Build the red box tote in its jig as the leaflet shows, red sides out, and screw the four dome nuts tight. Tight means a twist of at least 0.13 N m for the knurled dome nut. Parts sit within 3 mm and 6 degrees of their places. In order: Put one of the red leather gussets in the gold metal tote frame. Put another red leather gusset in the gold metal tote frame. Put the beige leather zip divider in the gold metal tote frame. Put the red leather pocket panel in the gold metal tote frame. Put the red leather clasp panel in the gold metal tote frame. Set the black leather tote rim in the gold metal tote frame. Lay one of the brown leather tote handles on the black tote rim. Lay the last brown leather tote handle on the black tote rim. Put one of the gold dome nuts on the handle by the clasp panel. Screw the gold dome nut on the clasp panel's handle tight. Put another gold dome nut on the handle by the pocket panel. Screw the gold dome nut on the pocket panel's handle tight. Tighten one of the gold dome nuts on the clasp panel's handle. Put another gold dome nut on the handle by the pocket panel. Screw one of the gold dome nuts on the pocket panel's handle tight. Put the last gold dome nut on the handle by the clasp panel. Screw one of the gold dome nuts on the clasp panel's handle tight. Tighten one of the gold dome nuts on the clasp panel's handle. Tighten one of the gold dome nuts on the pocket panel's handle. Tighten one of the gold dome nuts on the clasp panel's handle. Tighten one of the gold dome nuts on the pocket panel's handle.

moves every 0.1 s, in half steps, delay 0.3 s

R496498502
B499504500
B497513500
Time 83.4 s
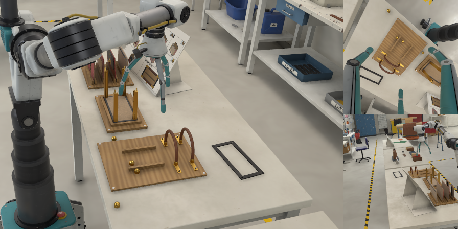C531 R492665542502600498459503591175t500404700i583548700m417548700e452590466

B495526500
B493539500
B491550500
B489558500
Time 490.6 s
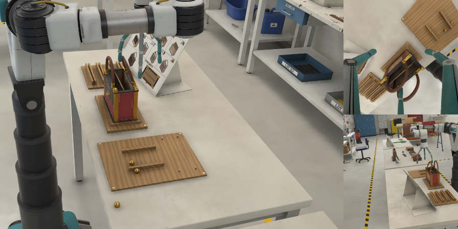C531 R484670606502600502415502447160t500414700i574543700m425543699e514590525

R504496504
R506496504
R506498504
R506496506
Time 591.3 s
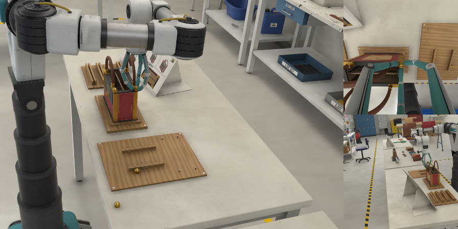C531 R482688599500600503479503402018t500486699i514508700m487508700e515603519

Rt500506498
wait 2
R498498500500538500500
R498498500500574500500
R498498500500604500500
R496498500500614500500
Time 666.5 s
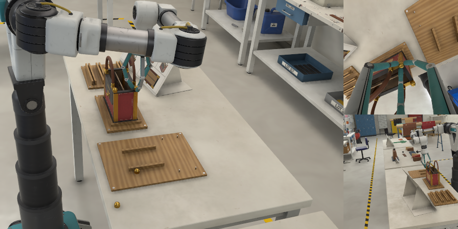C531 R482688597494600504432499426016t500486698i514508699m489507699e515608515

Rt500498500m497502500
Rt500497501m497502501
Rm497501501
R498498500502488498500t500498501
R498498498506464496500
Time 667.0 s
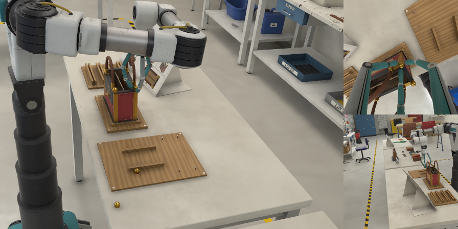C531 R482688597494600504432499427025t500482699i518510699m484509699e515608515

R496498498507440491500t500499500
R496498496511424491500m499501500
R496498498509430491500
R498500498508454493500e501492486
hold
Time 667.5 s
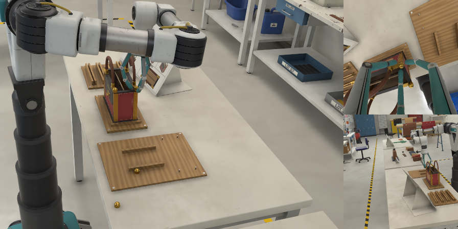C531 R482688597495600506444502417028t500480700i518511699m483510700e516607514

hold
R496498502500498500500
hold
hold
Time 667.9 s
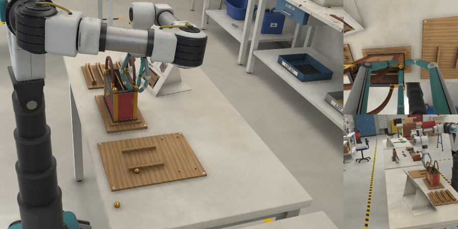C531 R482688598497600509472508404029t500479699i518511699m482511700e516606512

R496498500t500502500i498499500m502499500
Rt500502499i497498499m503498499
R496498500500502500500t500507498i492495497m509495497
Rt500500501i497498500m503498500
Rt500498501i498499501m502499501
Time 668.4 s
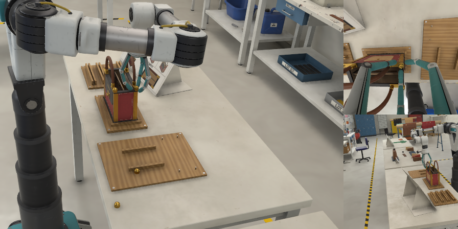C531 R482688598497600509473508404027t500480699i517510699m483510700e516606512

R496498500500502500500t500499500i501500501m499500501
Rt500505498i495497498m505497498
R498498500500502500500t500510497i490494496m510494496
Rt500510497i489494496m510494496
R496498500500502500500t500508498i489494496m511494496
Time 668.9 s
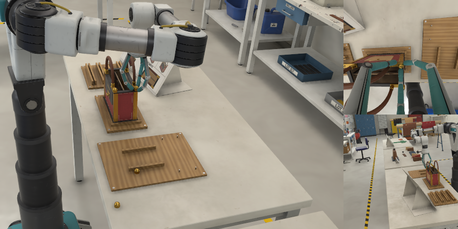C531 R482688598497600509472508404021t500480700i514508699m487508699e516606512

Rt500503500i493497498m506497498
hold
Rt500503499i492496498m506497498
Rm507496498
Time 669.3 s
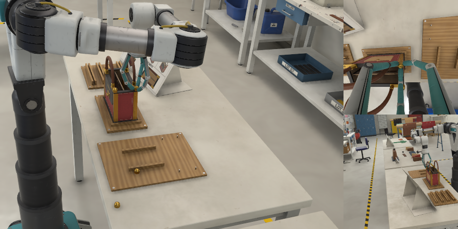C531 R482688598497600509471508405013t500486698i512506698m489506698e516606512

Rt500504499i492496497
Rt500504499i491496497
Rt500508498i487493495m512493495
Rt500510497i485492494m514492494
R496498502498526502500t500510496i484491493m515492493
R496498502496570504500t500510496i483491493
R496498502496612506500
R496498502495638508500i482492493m514490494
R494498502497622508500t500508497i484496494m510489495
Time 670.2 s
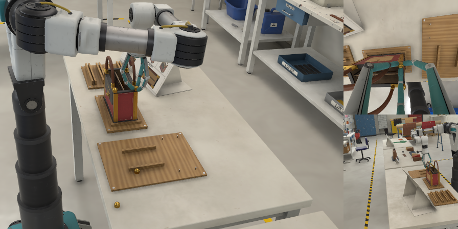C531 R482688598497600509464508407013t500487698i512506699m490506698e516606512

R496498502496580506500t500506498i483500495m507489496e500502498
R496498502498538502500i481504495m505488496
Rt500508498i478504494m506486496
Rt500510497i476504493m508483494
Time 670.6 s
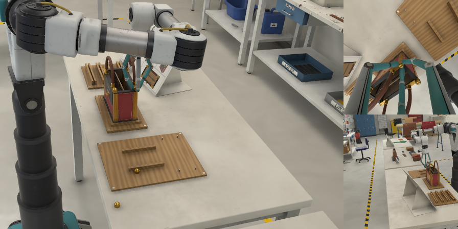C531 R481689596498600508414503450013t500487697i515501698m494509698e516608512

Rt500512496i475503492m511481493
Rm511481493
Ri480495493m511482493
R496498502500502500500t500507498i495494498m505491497
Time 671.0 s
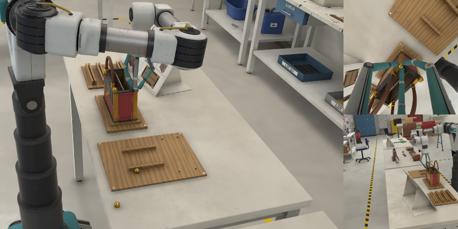C531 R481689596499600508409502459012t500486698i511506698m492508698e516608513

R500498498500504500500t500499500i514498504m500505500
R498498496500506500500i516504506m498512503
Rt500496501i516504505m496508502
Rt500497501i514502504m497505501
